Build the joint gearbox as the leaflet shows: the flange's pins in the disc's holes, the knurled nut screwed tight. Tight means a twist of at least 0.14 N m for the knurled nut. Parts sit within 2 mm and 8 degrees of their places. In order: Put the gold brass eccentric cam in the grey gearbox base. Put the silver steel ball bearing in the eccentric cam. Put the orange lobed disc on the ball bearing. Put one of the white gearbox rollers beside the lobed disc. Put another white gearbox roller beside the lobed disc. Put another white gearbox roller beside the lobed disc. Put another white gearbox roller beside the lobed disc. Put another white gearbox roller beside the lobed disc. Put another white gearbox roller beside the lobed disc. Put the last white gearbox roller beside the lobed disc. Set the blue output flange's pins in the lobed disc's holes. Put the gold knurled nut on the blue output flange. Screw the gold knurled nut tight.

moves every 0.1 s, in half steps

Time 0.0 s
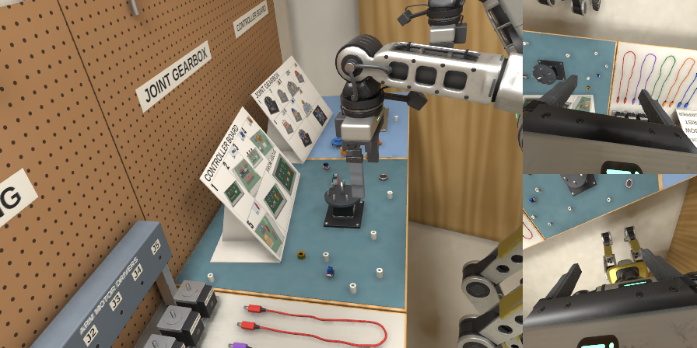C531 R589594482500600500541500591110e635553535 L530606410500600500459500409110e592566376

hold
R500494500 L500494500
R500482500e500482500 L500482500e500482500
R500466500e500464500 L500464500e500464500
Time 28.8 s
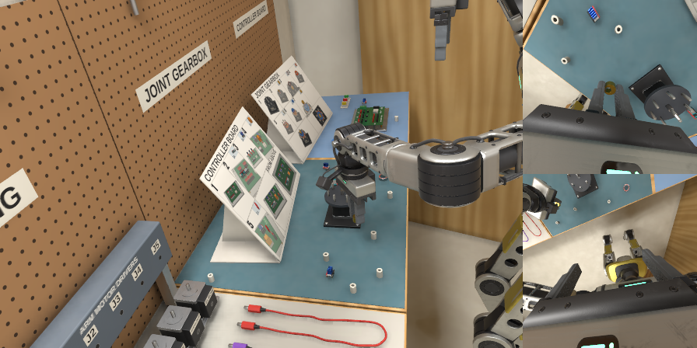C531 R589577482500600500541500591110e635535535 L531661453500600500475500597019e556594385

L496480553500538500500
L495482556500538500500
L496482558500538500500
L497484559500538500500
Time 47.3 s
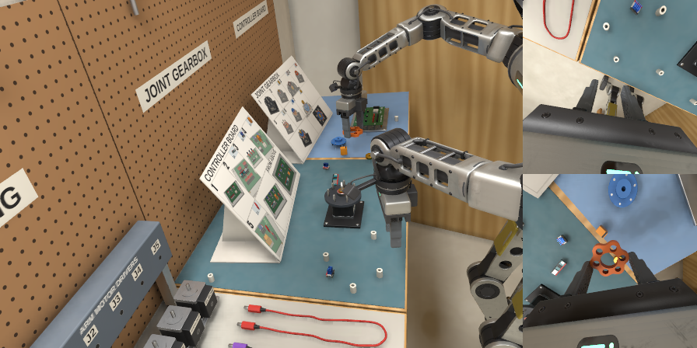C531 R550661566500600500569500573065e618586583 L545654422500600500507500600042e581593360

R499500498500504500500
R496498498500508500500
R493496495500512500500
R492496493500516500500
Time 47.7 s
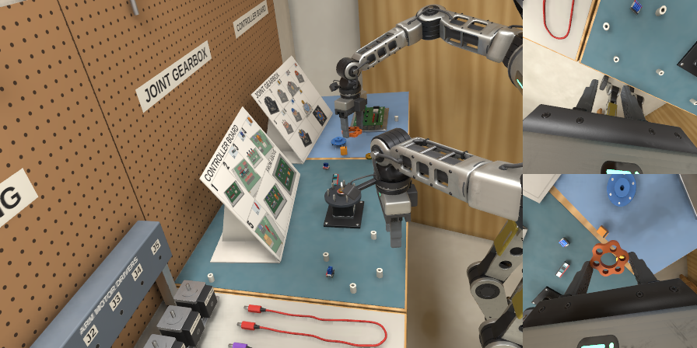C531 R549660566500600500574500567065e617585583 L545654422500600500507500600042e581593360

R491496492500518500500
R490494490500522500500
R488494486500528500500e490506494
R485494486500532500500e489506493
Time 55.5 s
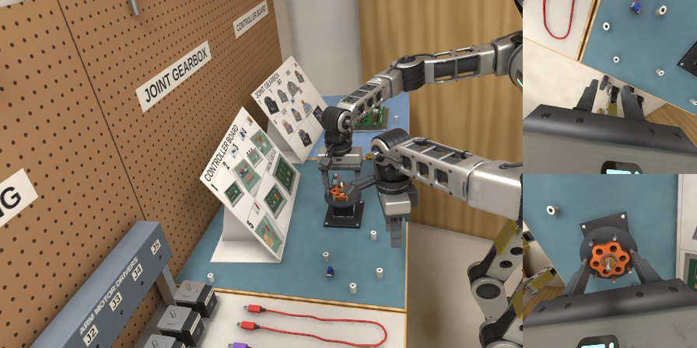C531 R528666489500600500404500529073e584605534 L545654422500600500507500600042e581593360

R501456502
R504414507
R512404525
R522418543
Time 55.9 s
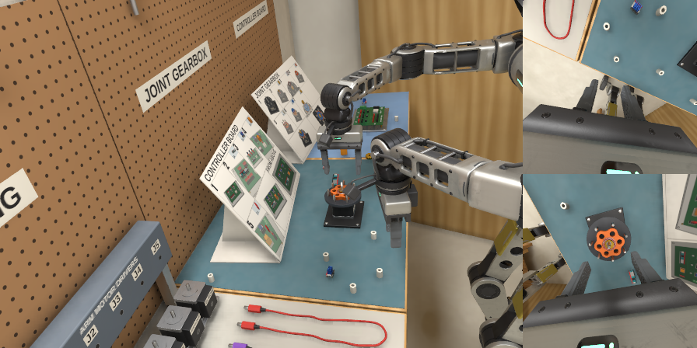C531 R529652491500600500404500529073e585598537 L545654422500600500507500600042e581593360

R530442566
R538468579
R545494587
R546508589
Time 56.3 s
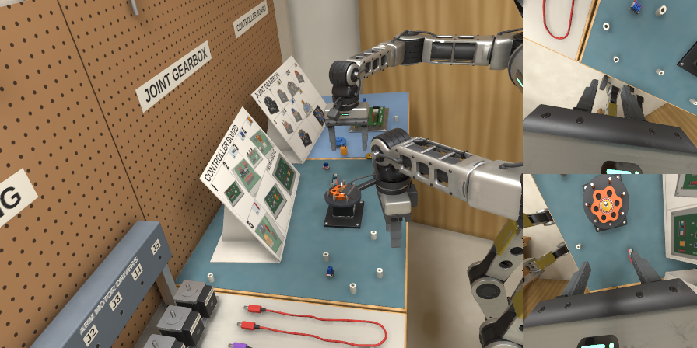C531 R539644510499600500404499529073e591594555 L545654422500600500507500600042e581593360

R544518590
R544524590
R543528588
R544530585
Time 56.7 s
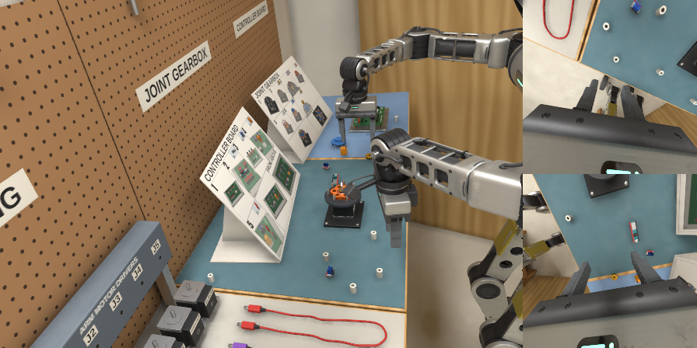C531 R547648527499600500404499529073e603597573 L545654422500600500507500600042e581593360

R544530585
R541528580
R524516551
R507506517
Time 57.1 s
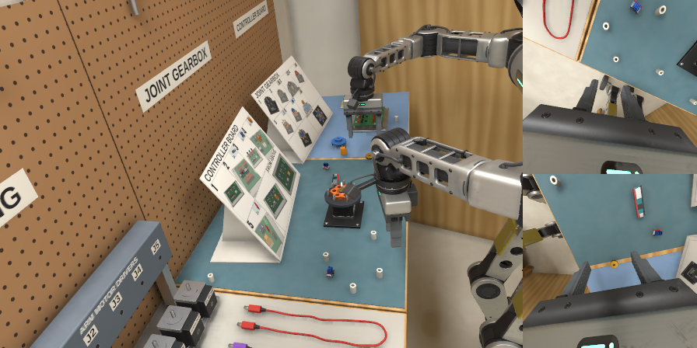C531 R555654543500600500404500529073e615600583 L545654422500600500507500600042e581593360

hold
hold
hold
L499500503
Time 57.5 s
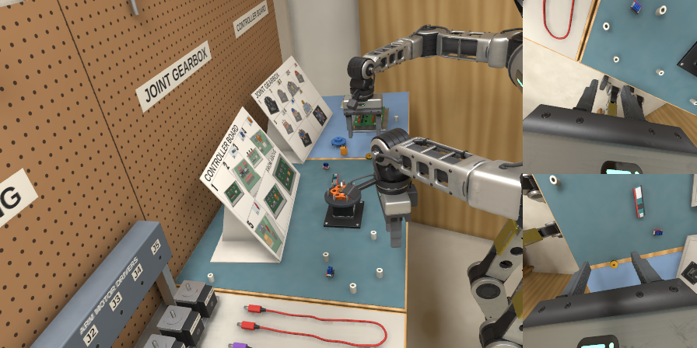C531 R555654543500600500404500529073e615600583 L545654422500600500507500600042e581593360

R500500500 L495500512498500501500
L491500524
L488500535497500502500
L486502547495500503500e462500542
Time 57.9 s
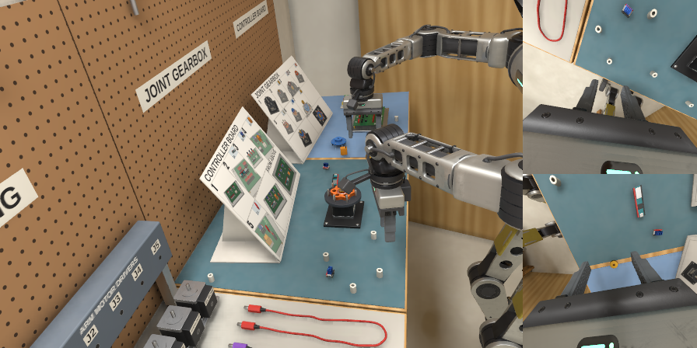C531 R555654543500600500404500529073e615600583 L542654428499600498507502600042e577592364

L487504562495500503500e454506556
L490506575495500503500e451506564
L492506587e452504573
L499508599499500503500e453508584
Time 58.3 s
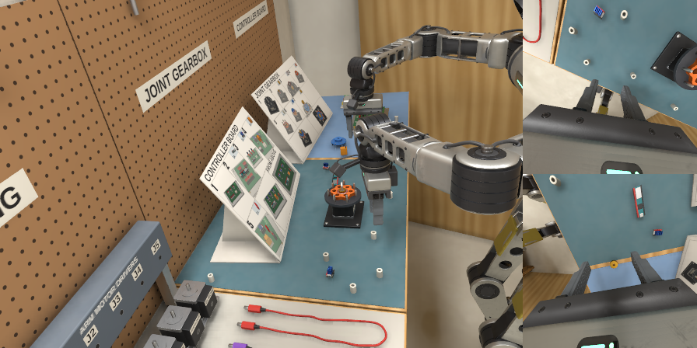C531 R555654543500600500404500529073e615600583 L540655443498600495507505600042e566593378

L508510608499502503500e456518592
L519510614e462522595
L531512616503500501500
L540514615
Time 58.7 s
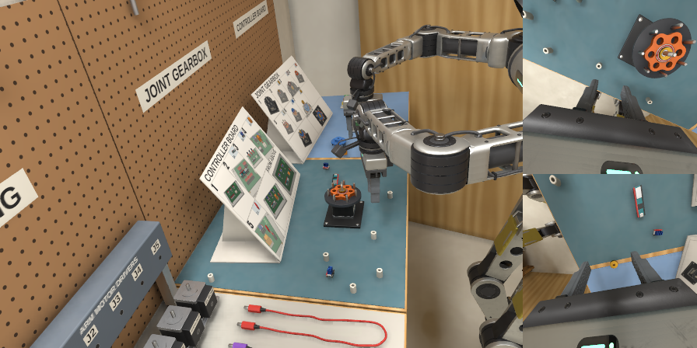C531 R555654543500600500404500529073e615600583 L545658470497600495507505600042e558597399

L546510610504500500500e487522595
L550508600506500499500e493526585
L552508588505500497500e500526573
L550506575505500497500e504518567
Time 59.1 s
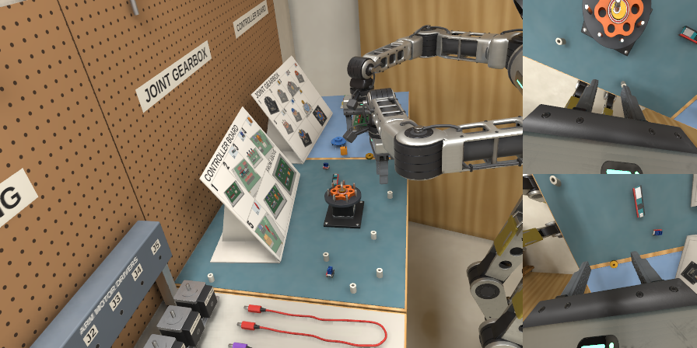C531 R555654543500600500404500529073e615600583 L556660491498600498507502600042e556602419

L544504560505500497500e505518550
L535502545
L523502528501500497500
L510502513
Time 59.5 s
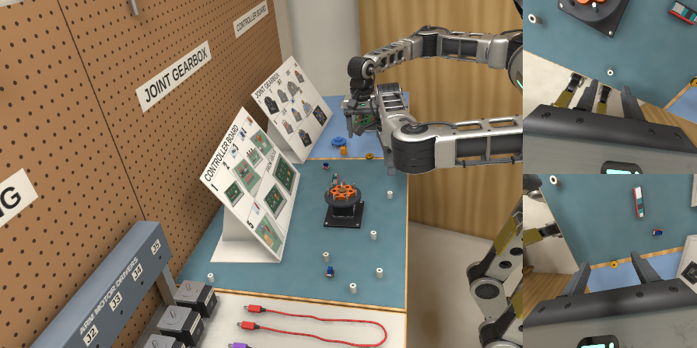C531 R555654543500600500404500529073e615601583 L563660500500600499507501600042e557604428

L502500503502500499500
hold
hold
L500526500500500500482
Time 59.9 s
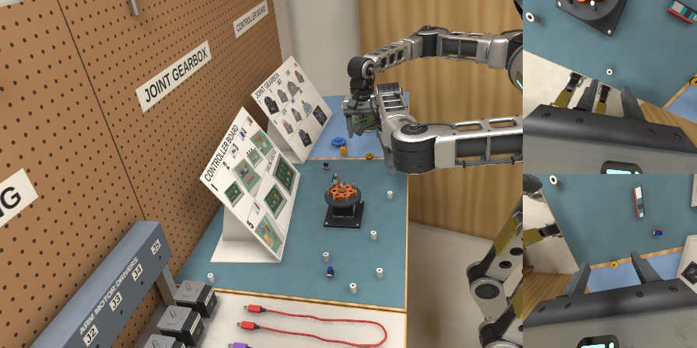C531 R555654543500600500404500529073e615601583 L563661500500600500507500600042e557605428

L500554500
R500500500 L499564498
L500558500
L500536500
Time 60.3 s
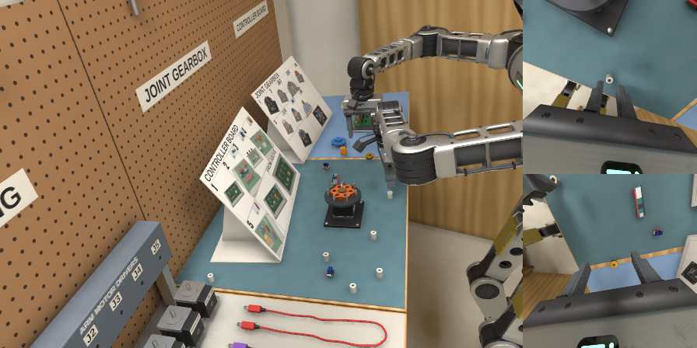C531 R555654543500600500404500529073e615601583 L563674500500600500507500600024e558611428

hold
hold
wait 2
L497524499
L495546498
